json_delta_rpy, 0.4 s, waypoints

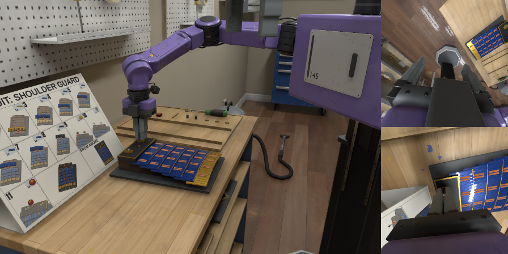R 580 -297 79, 0 0 -100, -78 62 0, 8. L 484 157 434, 0 0 -100, 0 -100 0, 94. Base. Camera 762 610 462, -34 -87 -36, -93 36 1

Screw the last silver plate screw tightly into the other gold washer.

{"right": {"position": {"x": 0.6, "y": 0.4, "z": 0.3}, "rotation": {"roll": 0.0, "pitch": 0.0, "yaw": 0.1}, "grip": 0.16}, "left": {"position": {"x": 0.4, "y": 0.0, "z": 0.3}}}
